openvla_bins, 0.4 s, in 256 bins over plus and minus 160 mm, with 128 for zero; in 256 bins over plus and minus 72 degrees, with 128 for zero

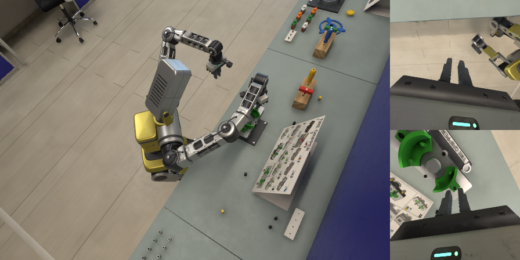R 336 -137 1345, 13 47 87, -45 -76 47, 16. L 128 -315 1424, 13 46 88, -74 63 -23, 16. Base. Camera 1316, -13 -46 -88

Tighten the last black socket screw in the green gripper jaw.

129 133 137 125 117 108 37 128 128 128 128 128 128 37 128 128 128
